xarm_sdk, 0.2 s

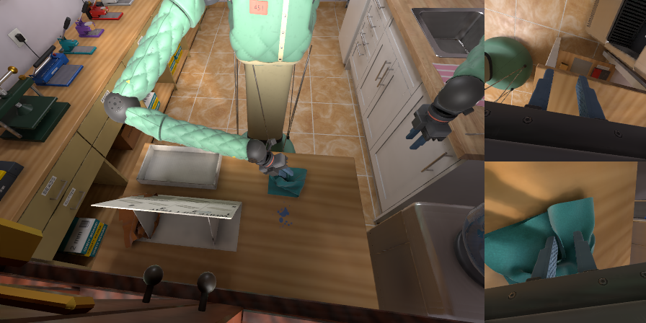R 558 115 28, 0 67 -74, 0 74 67, 24. L 507 515 228, 0 0 -100, 100 3 0, 33. Base. Camera 1025 19 868, -52 -10 -85, -11 99 -5
right.set_servo_cartesian([558.2, 115.2, 28.5, 138.0, -0.1, 179.7])
right.set_gripper_position(185)
left.set_servo_cartesian([506.9, 514.5, 227.8, -179.9, 0.1, 92.0])
left.set_gripper_position(255)
base.move(0.0, 0.0, 0.0)

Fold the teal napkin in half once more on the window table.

right.set_servo_cartesian([558.8, 122.2, 28.2, 138.0, -0.1, 179.7])
left.set_servo_cartesian([506.7, 514.4, 228.0, -180.0, 0.1, 92.1])
